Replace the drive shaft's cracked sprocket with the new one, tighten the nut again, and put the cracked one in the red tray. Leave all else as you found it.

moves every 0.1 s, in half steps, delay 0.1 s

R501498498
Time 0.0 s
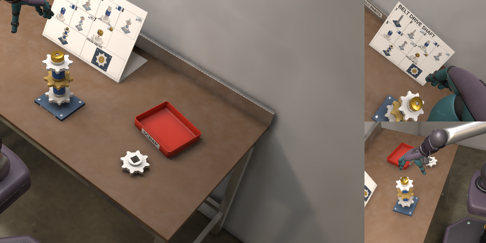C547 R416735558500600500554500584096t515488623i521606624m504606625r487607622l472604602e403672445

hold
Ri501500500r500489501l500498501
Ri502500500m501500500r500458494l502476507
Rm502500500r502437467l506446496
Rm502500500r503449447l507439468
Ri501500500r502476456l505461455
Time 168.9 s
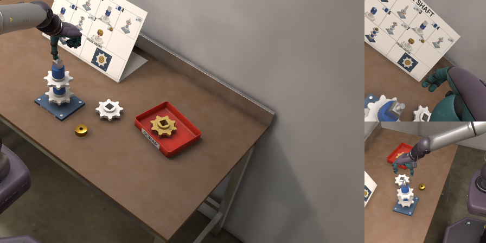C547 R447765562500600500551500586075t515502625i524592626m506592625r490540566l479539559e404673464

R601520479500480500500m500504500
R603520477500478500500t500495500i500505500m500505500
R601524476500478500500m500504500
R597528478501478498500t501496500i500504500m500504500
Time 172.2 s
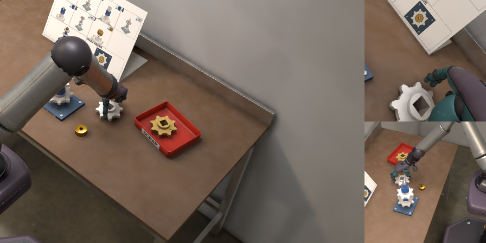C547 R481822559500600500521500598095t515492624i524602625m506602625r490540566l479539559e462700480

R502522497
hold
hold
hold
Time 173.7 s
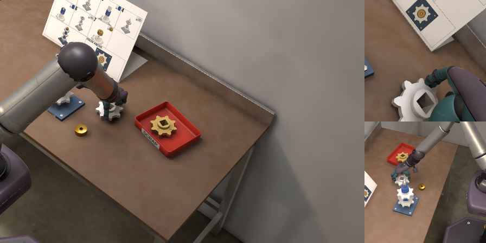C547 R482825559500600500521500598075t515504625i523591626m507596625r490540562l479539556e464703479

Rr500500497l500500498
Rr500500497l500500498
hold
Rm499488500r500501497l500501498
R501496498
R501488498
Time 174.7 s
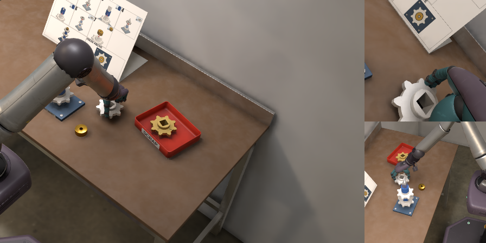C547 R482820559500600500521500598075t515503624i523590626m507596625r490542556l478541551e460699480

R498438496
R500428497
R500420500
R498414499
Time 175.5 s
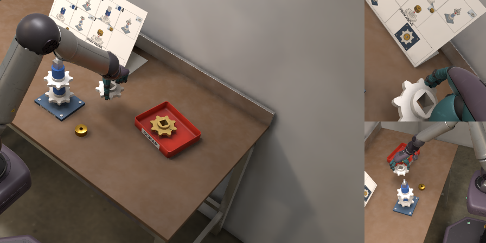C547 R480793559500600500521500598075t515503624i523590626m507596625r490542556l478541551e438684479

R470412500
R467412500
R467412500t500521499i501492500m498488499r500501500l500501500
R467412500
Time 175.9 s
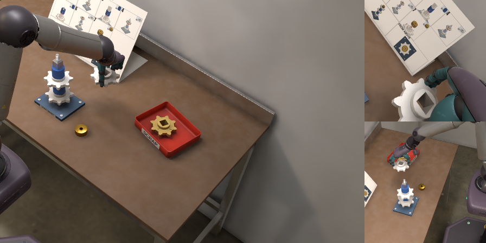C547 R475780559500600500521500598075t515503624i523590625m507596625r490542556l478541551e427678475

R466412502
R464414501
R464420501500502500500
R460430503
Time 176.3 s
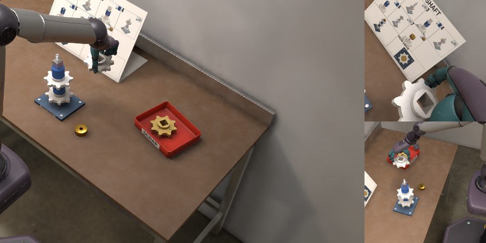C547 R469766560500600500522500598075t515503624i523590625m507596625r490543556l478542551e418675470

R450448507
R436468509
R421484508
R413494509
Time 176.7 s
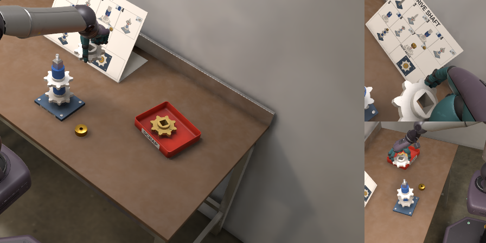C547 R458760562500600500522500597075t515503624i523590625m507596625r490543556l478542551e412673466

R411496508500502500500
R416498509
R425498506
R435500503
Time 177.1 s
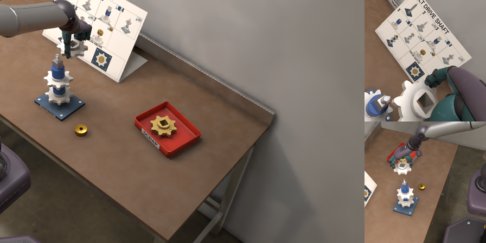C547 R444760564500600500523500597075t515503624i523590625m507596625r490543556l478542551e408673462

R446502502
R457502500
R468502499
R478504499i502491501m498488500
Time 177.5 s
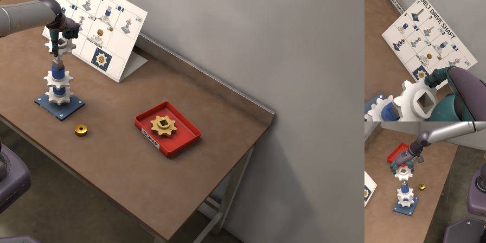C547 R437761564500600500523500597075t515503624i523590625m507596625r490543556l478542551e407672461

R486506499
R493508500
R496510499
R497510498
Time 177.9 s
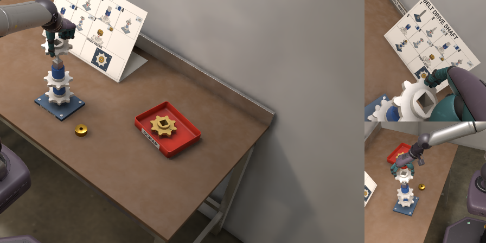C547 R435762564500600500523500597075t515503624i524590626m507596625r490543556l478542551e407672461

R500508497
hold
hold
hold
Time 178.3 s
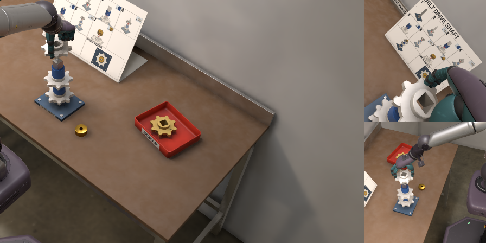C547 R435763564500600500523500597075t515503624i524590626m507596625r490543556l478542551e407672461

hold
R501504496502502501500
R502510497
R502516497
R501518498
R500518497
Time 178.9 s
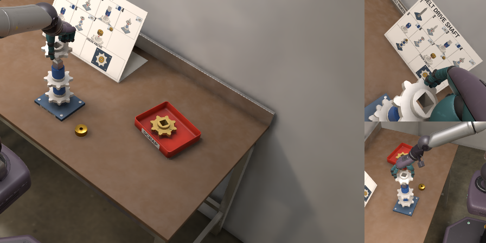C547 R435765564499600500524500597075t515503624i524590626m507596625r490543556l478542551e407673462

R498518496
R501518496500500503500
R501516496
R502514497
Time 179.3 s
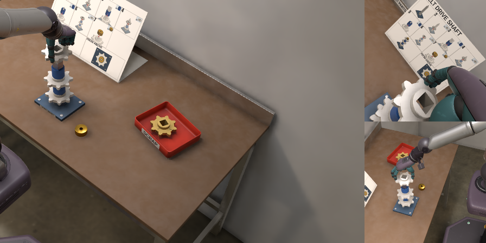C547 R435769564498600500524500597075t515503624i524590626m507596625r490543556l478542551e408673464

R500510497
R500508497
R501506496
R501506496
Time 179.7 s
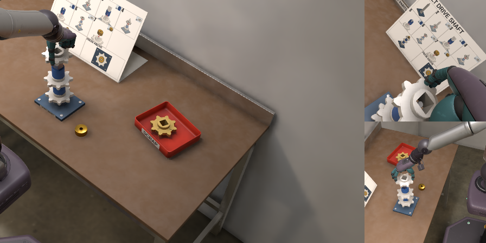C547 R435771564498600500524500597075t515503624i524590626m507596625r490543556l478542551e409673465

R501506496
R501506496
R500506497
R501506498
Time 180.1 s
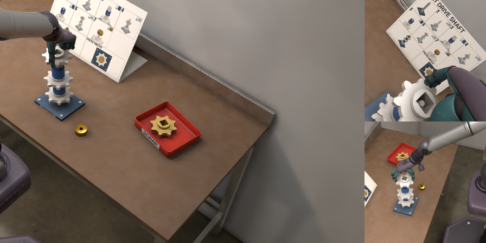C547 R435772564498600500524500597075t515504624i524590626m507596625r490543556l478542551e409673466

R501506498
R500508497
R500508497
R501508496
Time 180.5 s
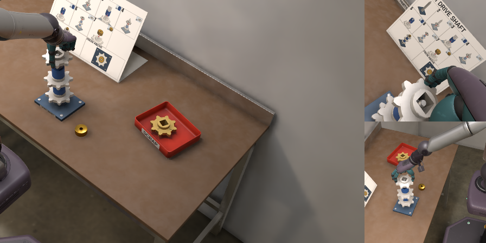C547 R435774564498600500524500597075t515504624i524590626m507596625r490543556l478542551e409673466

R501510496
R501512496
R501512496
R501512496
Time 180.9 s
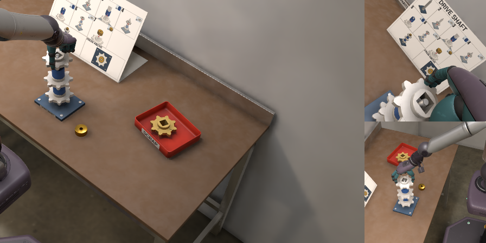C547 R435776564498600500524500597075t515504624i524591626m507596625r490543556l478542551e410673468

R501512496
R501512496
R501510496
R501508496t499520499i502491500m497486500
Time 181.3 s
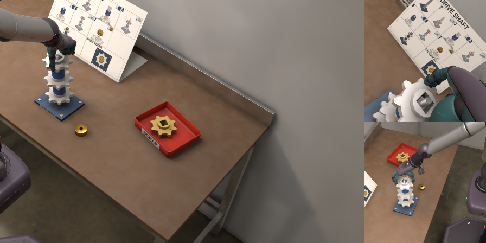C547 R435778564498600500524500597075t515504624i524591626m507596625r490543556l478542551e411674469

R501506496
R501504496
hold
hold
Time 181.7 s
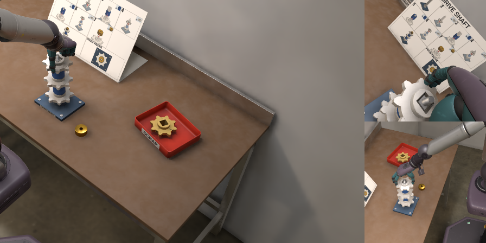C547 R435779564498600500524500597076t515503624i524591625m507597625r490543556l478542551e411674469

hold
Rt500510500i501496500m499493500
Rt499500500i500500501m500499500
Rt500498500i500502500m500502500
Rt500496500i500504500m499504500
Rt500488499i500510499m499509500r500499502l500499501
Ri500510499m499509500r500499504l501498505
Rt500493500m500506500l500499503
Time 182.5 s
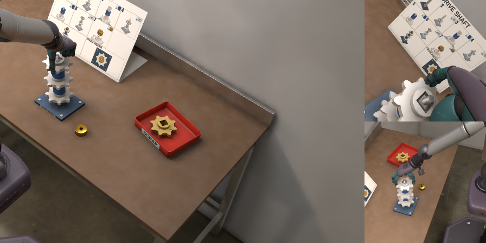C547 R436779564498600500524500597096t515493624i524601625m506606626r490542558l478541553e411674469

Ri500501500m500498500r500499506l501499505
Rm500495500l501499504
Rr500499505
Rr500500502l500499502
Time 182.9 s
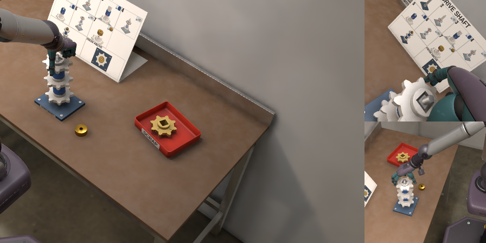C547 R436779564498600500524500597096t515491624i523602625m506604625r490541564l479539558e411674469

Rr500500502
Rl500500501
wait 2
R500492497
R500484497
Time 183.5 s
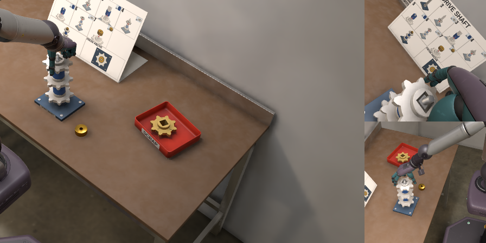C547 R435779564498600500524500597096t515491624i523602625m506603625r490541566l478539559e411674469

R500472497
R498462499
R501452498
R502446497
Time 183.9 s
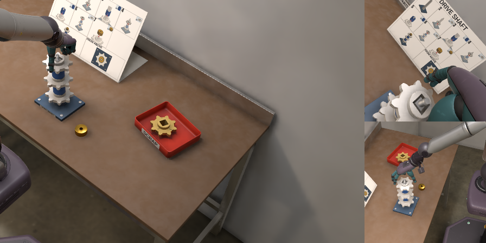C547 R435774564498600500524500597096t515491624i523602625m506603625r490541566l478539559e409673466

R506440492
R512440484500496500500t500502501i500498501
R525456467500486500500t500507502i500496501m500497500r500500499
R540480447498474499500t500505500i500495500m500496500r500499500
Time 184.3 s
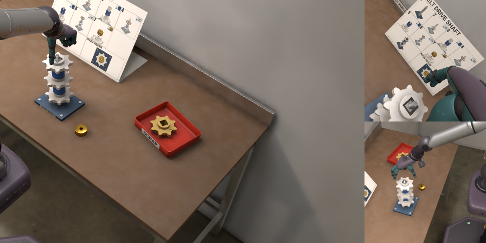C547 R438764561498600500520500598090t515495625i523599626m506601625r490541566l478539559e407672461

R553500430500464500500m500495500
R561510423501460498500i500498499m500495500
R563512420501458498500i500497500m500495500
R565512421501458498500t500501499i500495500m500495500r500501500
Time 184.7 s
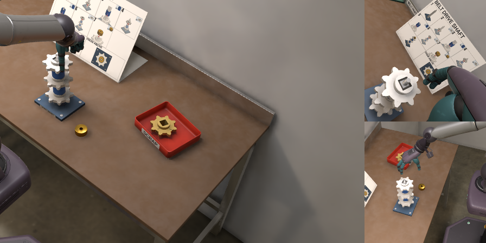C547 R446765550499600500501500600084t515497625i523595625m506596625r490540566l478539559e408672457

R560520425501458498500t500504500m500496500
R553532430501458498500t500505500i500496500m500495500
R538550443501458498500t500505500
R524568458500458500500t500503500m500499500
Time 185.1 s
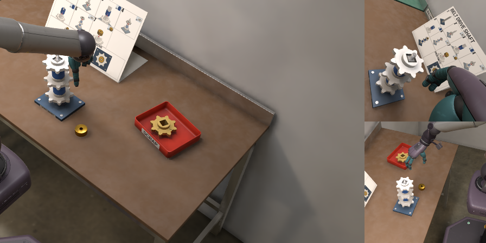C547 R456772538500600500474500597073t515503624i523590625m506590625r490540566l479539559e412673460

R515578471500458500500t500509500i500495500m500496499r500500498l500500499
R511584476500458500500t500501500i500499500m500499500r500499500l501500500
R511586478500458500500t500507500i500497500m500496500r500500499l500500499e568524556
R511588478500460500500t500501500i500498500r500500501l500500501
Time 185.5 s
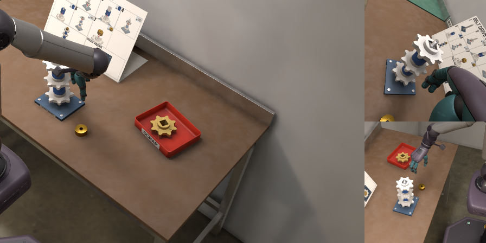C547 R458786534500600500451500587064t515508625i523587625m506587625r490540565l479539559e422675468

R509590482500466500500t500506500i500497500m500497500l501500500
R502592487500476500500t500499500i501500500m501500500l500500501
R499590492500486500500t500499500i501500500m501500500
R498584496
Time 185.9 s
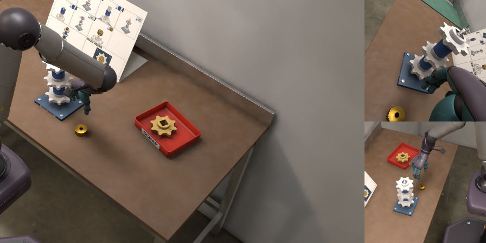C547 R458801532500600500440500580062t515509625i524586625m507586625r490540566l478539560e434681476

R498574496
R500564497m499500500
R501554496
R501546496
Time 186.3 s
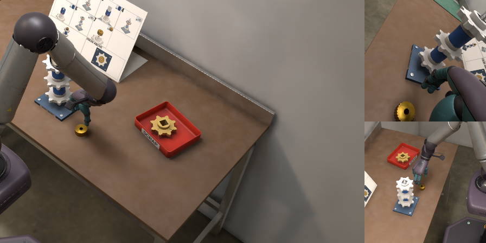C547 R459811532500600500440500580062t515509625i524586625m506586625r490540566l478539560e442686481

R501538496
R500530497
R498528499
R498524499
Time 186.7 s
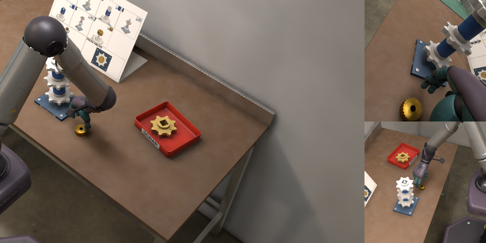C547 R459817532500600500440500580062t515509625i524586625m506586625r490540566l478539560e446689483

R498516499
hold
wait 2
R498506499i499500500
R498514499t500505500i499497500m500497500r500500499l501500499
